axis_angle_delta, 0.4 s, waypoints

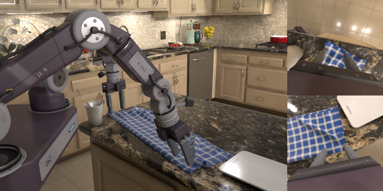R 506 96 39, 32 19 -93, 52 -85 0, 64. L 232 604 27, 5 0 -100, 72 69 3, 64. Camera 409 -694 480, -3 96 -28, 100 2 -3

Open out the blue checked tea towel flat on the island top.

right position: -0.3 0.1 1.1; rotation: -0.63 -0.44 0.64 0.1
left position: -0.5 -1.6 1.4; rotation: -0.06 -0.24 0.97 49.7
